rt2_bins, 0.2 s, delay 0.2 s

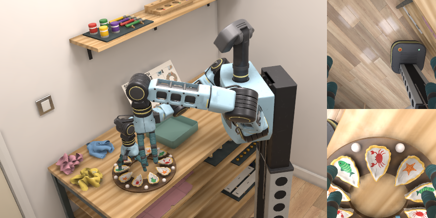R 552 -32 131, 0 0 -100, 97 -26 0, 104, tips 19 -60 132, 19 60 132, -19 60 132, -19 -60 132. L 452 358 524, 0 0 -100, 0 -100 0, 112, tips 19 66 131, 19 -66 131, -19 -66 131, -19 66 131. Base. Camera 411 1299 1242, -2 -85 -53, -99 9 -10

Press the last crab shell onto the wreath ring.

0 132 130 151 130 129 128 1 128 128 128 128 128 128 128 128 128 128 128 128 128 128 128 128 128 128 0 128 128 128 128 128 128 128 128 128 128 128 128 128 128 128
